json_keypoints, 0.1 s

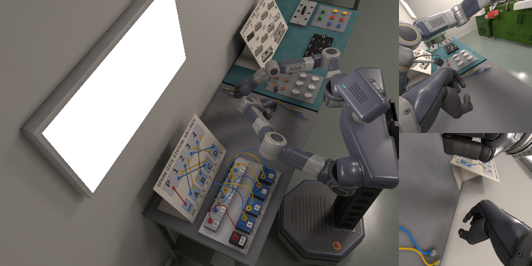R 551 -354 114, 66 -23 -72, 44 89 13, 8, tips 15 30 124, 15 64 125, 7 43 75, -10 40 66, -22 39 59. L 356 -241 102, -33 3 -94, 46 88 -13, 9, tips 17 -30 107, 18 -64 108, 6 -43 74, -10 -40 66, -21 -39 60. Base. Camera 416 885 1633, 16 -53 -83, -98 -14 -11
{"right": {"points": [471.2, -326.9, 199.5, 544.3, -366.5, 111.9, 556.8, -341.6, 115.5], "thumb": [15.3, 30.4, 124.0], "index": [15.2, 63.5, 125.1], "middle": [6.7, 43.4, 74.5], "ring": [-9.9, 40.2, 66.3], "little": [-21.7, 39.1, 59.3]}, "left": {"points": [395.4, -244.5, 215.1, 362.6, -228.0, 99.9, 349.4, -253.0, 103.6], "thumb": [17.3, -30.0, 106.8], "index": [17.6, -64.0, 108.1], "middle": [6.2, -43.2, 74.0], "ring": [-9.9, -40.5, 66.1], "little": [-21.0, -39.2, 59.6]}, "base": [0.0, 0.0, 0.000]}

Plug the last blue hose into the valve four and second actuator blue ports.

{"right": {"points": [473.6, -356.7, 177.9, 552.1, -400.6, 97.3, 563.9, -374.8, 99.7], "thumb": [15.3, 29.7, 124.1], "index": [15.3, 63.6, 125.1], "middle": [6.6, 43.5, 74.7], "little": [-21.5, 39.0, 59.4]}, "left": {"points": [365.2, -289.9, 195.2, 325.9, -267.1, 83.2, 314.6, -293.1, 85.5], "thumb": [17.1, -29.8, 106.7], "index": [17.5, -63.4, 108.1], "middle": [6.1, -43.2, 74.0], "little": [-20.7, -39.2, 59.8]}}
